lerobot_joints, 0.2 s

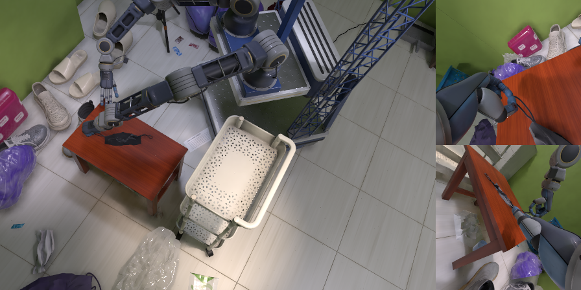R joints 31 103 62 57 -28 40 -88, 796 -53 371, 4 17 -98, 23 96 18, 24, tips 47 87 62, 22 120 82, 4 127 88, -14 121 82. L joints 16 85 25 57 -36 8 -1, 897 146 402, -1 0 -100, -97 24 1, 0, tips 15 -32 91, 16 -44 92, 5 -38 53, -8 -36 47. Torso joints 257. Camera 794 878 1842, -25 -35 -90, -95 28 16
{"right_j1.pos": 31.5, "right_j2.pos": 103.3, "right_j3.pos": 62.4, "right_j4.pos": 57.3, "right_j5.pos": -28.4, "right_j6.pos": 40.0, "right_j7.pos": -88.4, "right_grip.pos": 30, "right_thumb_x.pos": 46.7, "right_thumb_y.pos": 87.0, "right_thumb_z.pos": 62.1, "right_index_x.pos": 22.2, "right_index_y.pos": 120.3, "right_index_z.pos": 81.5, "right_middle_x.pos": 3.9, "right_middle_y.pos": 126.8, "right_middle_z.pos": 88.5, "right_ring_x.pos": -14.5, "right_ring_y.pos": 121.2, "right_ring_z.pos": 82.1, "left_j1.pos": 16.3, "left_j2.pos": 84.8, "left_j3.pos": 25.2, "left_j4.pos": 56.8, "left_j5.pos": -35.6, "left_j6.pos": 8.4, "left_j7.pos": -1.0, "left_grip.pos": 0, "left_thumb_x.pos": 14.9, "left_thumb_y.pos": -32.5, "left_thumb_z.pos": 91.0, "left_index_x.pos": 16.1, "left_index_y.pos": -43.9, "left_index_z.pos": 91.6, "left_middle_x.pos": 5.5, "left_middle_y.pos": -37.9, "left_middle_z.pos": 52.7, "left_ring_x.pos": -8.4, "left_ring_y.pos": -36.0, "left_ring_z.pos": 46.8, "t1.pos": 257.1}

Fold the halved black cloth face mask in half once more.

{"right_j1.pos": 31.5, "right_j2.pos": 103.4, "right_j3.pos": 62.4, "right_j4.pos": 57.2, "right_j5.pos": -28.4, "right_j6.pos": 40.0, "right_j7.pos": -88.4, "right_grip.pos": 30, "right_thumb_x.pos": 46.7, "right_thumb_y.pos": 87.0, "right_thumb_z.pos": 62.0, "right_index_x.pos": 22.2, "right_index_y.pos": 120.2, "right_index_z.pos": 81.6, "right_middle_x.pos": 3.9, "right_middle_y.pos": 128.7, "right_middle_z.pos": 85.5, "right_ring_x.pos": -14.4, "right_ring_y.pos": 121.3, "right_ring_z.pos": 82.0, "left_j1.pos": 16.0, "left_j2.pos": 88.2, "left_j3.pos": 27.0, "left_j4.pos": 52.0, "left_j5.pos": -36.0, "left_j6.pos": 10.0, "left_j7.pos": -2.7, "left_grip.pos": 0, "left_thumb_x.pos": 15.6, "left_thumb_y.pos": -38.3, "left_thumb_z.pos": 87.5, "left_index_x.pos": 16.9, "left_index_y.pos": -39.0, "left_index_z.pos": 89.2, "left_middle_x.pos": 5.5, "left_middle_y.pos": -37.9, "left_middle_z.pos": 52.6, "left_ring_x.pos": -8.4, "left_ring_y.pos": -36.0, "left_ring_z.pos": 46.7, "t1.pos": 257.1}
